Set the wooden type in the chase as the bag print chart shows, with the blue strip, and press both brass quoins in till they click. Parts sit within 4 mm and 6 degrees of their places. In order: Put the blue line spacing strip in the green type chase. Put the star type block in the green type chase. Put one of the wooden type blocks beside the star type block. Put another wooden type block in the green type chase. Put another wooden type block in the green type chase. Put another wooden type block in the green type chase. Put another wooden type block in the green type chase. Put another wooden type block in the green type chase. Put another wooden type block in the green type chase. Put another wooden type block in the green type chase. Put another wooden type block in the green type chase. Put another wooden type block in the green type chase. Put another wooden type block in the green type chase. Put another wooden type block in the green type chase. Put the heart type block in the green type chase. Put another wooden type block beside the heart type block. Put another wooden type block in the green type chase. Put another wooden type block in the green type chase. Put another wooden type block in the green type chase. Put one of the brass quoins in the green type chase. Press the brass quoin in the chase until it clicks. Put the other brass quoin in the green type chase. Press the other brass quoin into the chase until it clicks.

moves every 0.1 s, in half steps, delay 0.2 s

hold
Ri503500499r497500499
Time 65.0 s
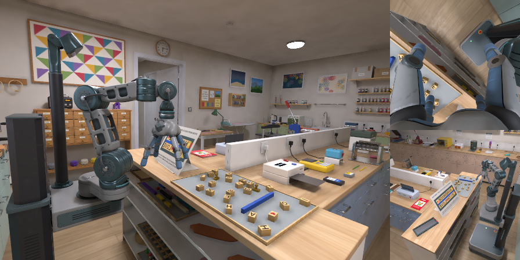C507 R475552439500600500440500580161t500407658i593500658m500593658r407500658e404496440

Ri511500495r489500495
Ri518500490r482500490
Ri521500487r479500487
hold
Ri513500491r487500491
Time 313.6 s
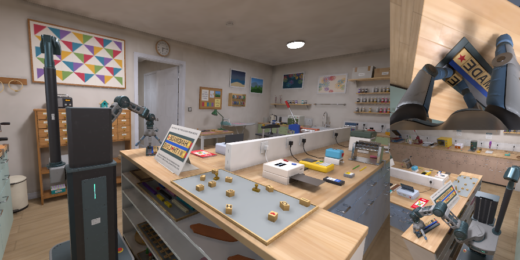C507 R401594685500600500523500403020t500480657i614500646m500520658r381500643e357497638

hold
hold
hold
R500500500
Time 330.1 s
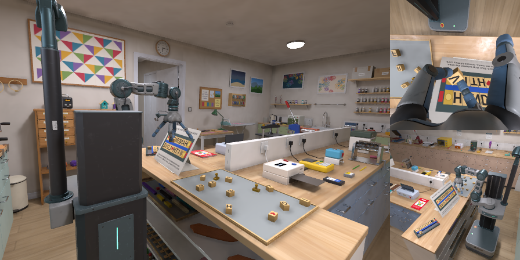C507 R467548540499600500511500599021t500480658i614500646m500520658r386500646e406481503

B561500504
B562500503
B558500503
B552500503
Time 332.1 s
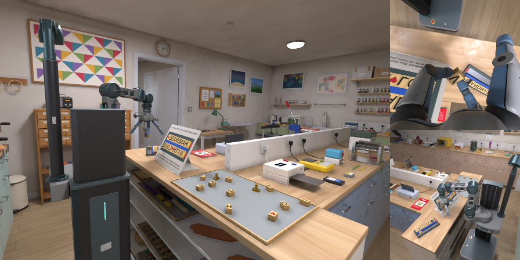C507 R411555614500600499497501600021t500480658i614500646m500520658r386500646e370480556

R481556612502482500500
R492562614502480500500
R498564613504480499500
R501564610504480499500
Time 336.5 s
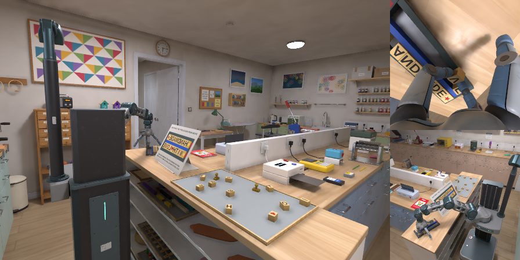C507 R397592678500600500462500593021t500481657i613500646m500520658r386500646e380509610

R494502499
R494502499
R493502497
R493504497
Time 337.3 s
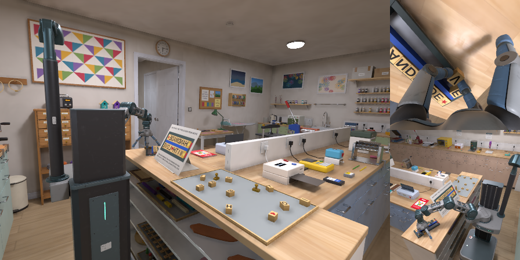C507 R395593677500600500462500593020t500481657i613500646m500520658r386500646e378508610

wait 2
R502496498500502500500
R504492497500504498500
R510490498501508496500
R516494501503512493500
R525498503504514491500
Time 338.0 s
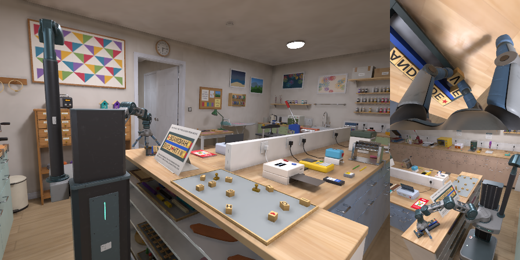C507 R395592677501600500464500593020t500481657i613500646m500520658r386500646e378508610

R525502503502512491500
R519502502501508494500
R513502502501502496500
R509502502501500496500
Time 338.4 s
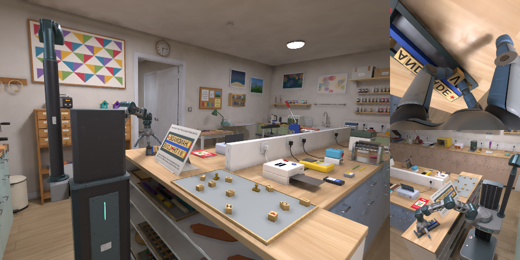C507 R400591678506600502472500596020t500481657i613500646m500520658r386500646e378508609

R504504501
R500508502500500500500
R500510500498500502500
R502512502499500506500
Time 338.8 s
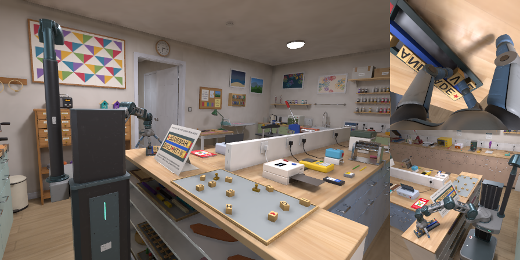C507 R402592678508600502473500596020t500481657i613500646m500520658r386500646e378508610

R502514502498500511500t500502499m500495498
R503510504498500513500
R501506506498500509500
R499504506499500504500
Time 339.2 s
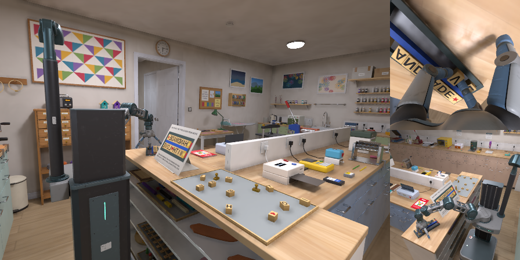C507 R402595678504600501473500596020t500481657i613500646m500520658r386500646e380510611

R499502504
hold
hold
hold
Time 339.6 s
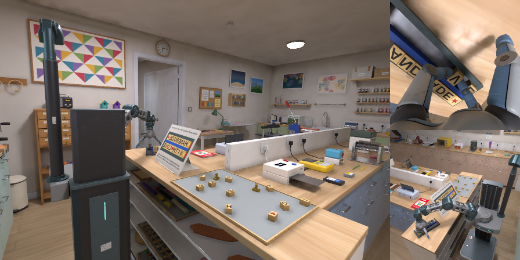C507 R402596679500600500473500596020t500480657i613500646m500519658r386500646e382513612

hold
Rt500502499m500498499
Rt500499500m500499500
Rt500498500m500502500
Rt500496500m500504500
hold
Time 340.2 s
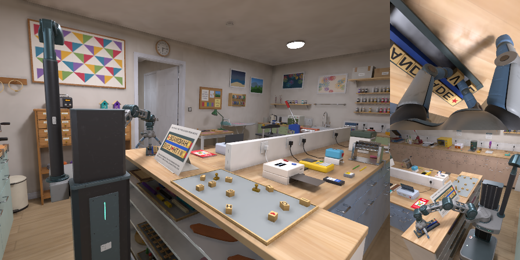C507 R402596679500600500473500596021t500480657i613500646m500520658r386500646e382513612

Rm500504500
Rm500504501
Rm500505501
hold
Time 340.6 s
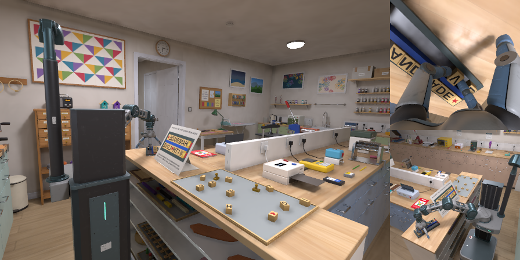C507 R402596679500600500473500596026t500476657i613500646m500521657r386500646e382513612

Rm500506502
hold
Rm500506502
Rm500507502
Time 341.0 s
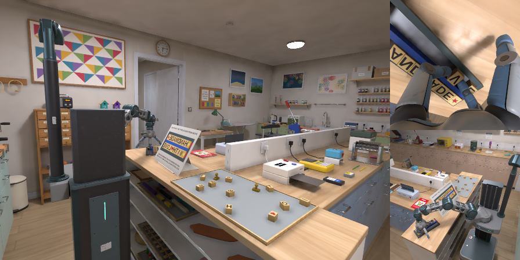C507 R402596679500600500473500596027t500476657i613500646m500522657r386500646e382513612

R498498502
R498488502m500507502
R498474502m500507503
R500454498498502500500m500506502
R501438494498506500500i511500492m500499500r490500492
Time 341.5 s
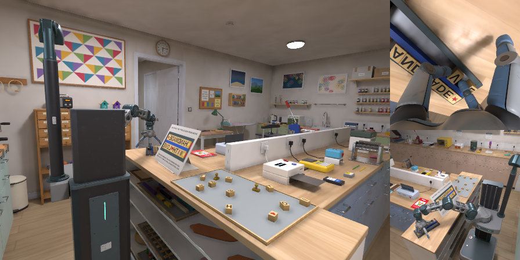C507 R402594679500600500473500596031t500476657i613500646m500526658r386500646e382513612

R502444479500518500500t500502499i508500494m500493497r492500494
R503460465500532500500t500499500i509500493m500496498r491500493
R504470446500548500500t500502499i501500499m500494497r499500499
R506472436500560500500i497500503m500496499
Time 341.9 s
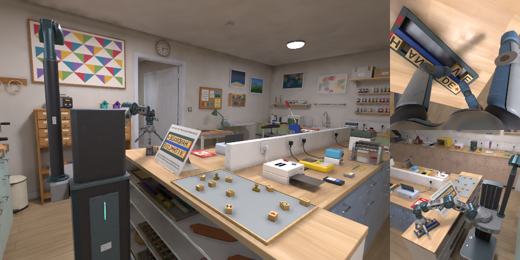C507 R402583677500600500482500598030t500477657i621500641m500525658r379500641e382508609

R506472427498564500500i494500505m500497499r503500502
R507472423498566502500i494500505r504500504
R510472418498566502500i497500502r506500505
R515470413498564500500i497500502r506500504
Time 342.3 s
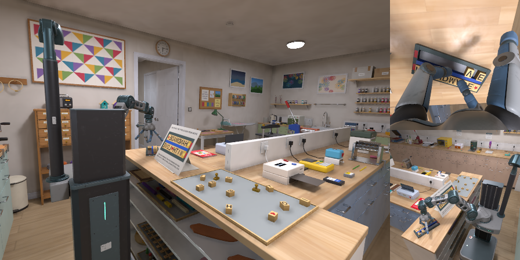C507 R403577663500600501525499597024t500478656i619500643m500521656r380500641e379497598

R524470404498562500500i497500502r502500502
R530472396498560500500r502500501
R540474392498552500500r501500501
R544476391498542500500r501500501
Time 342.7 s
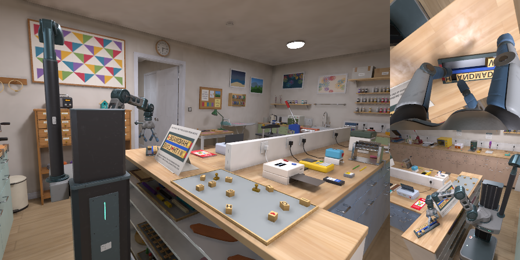C507 R407571644500600501567499575024t500478656i615500645m500521656r385500645e375487584

R550480392498534500500r501500501
R552480392496530501500
R555482395496528501500r498500498
R553484400498524500500r498500498
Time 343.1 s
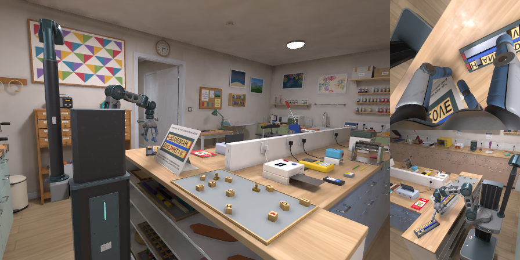C507 R417566621500600501586499551024t500478656i614500646m500521656r386500646e372482569

R546488413498520500500r499500499
R535490432498514500500r502500501e505498473
R524492455498510500500
R517494472498506500500
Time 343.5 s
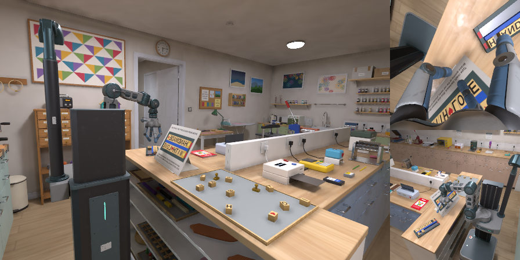C507 R426563601500600501593500536024t500478656i614500646m500521656r385500645e370481560

R508498488
hold
hold
hold
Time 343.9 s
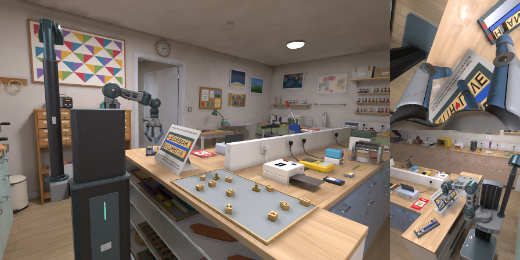C507 R429562596500600500595500532024t500478656i614500646m500521656r387500647e371480557

hold
B496500500
B488500500
B479500500
B472500500
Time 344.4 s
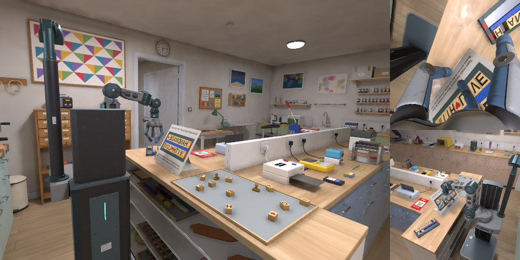C507 R430562596500600500595500532024t500478656i614500646m500521656r387500647e372480557

B464500500
R500500498 B457500500
B450500500
B445500500
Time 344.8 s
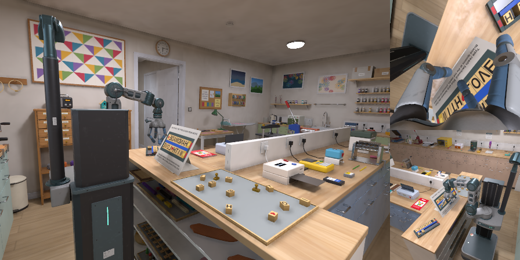C507 R438562585500600500595500532024t500478656i614500646m500521656r387500647e379480547

B440500500
B436500500
B434500500
B432500500
